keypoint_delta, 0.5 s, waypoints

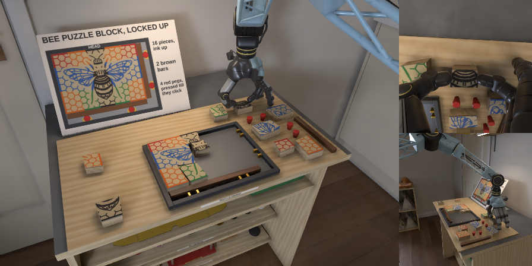R 151 558 879, 3 100 1, 91 -3 40, 43, tips 0 -36 158, 30 95 176, 0 30 160, -30 95 176. Camera 591, 1 62 79, 100 -1 0

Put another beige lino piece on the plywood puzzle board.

R475467473491499491506501498t500498501i500523486m500505501r500524486
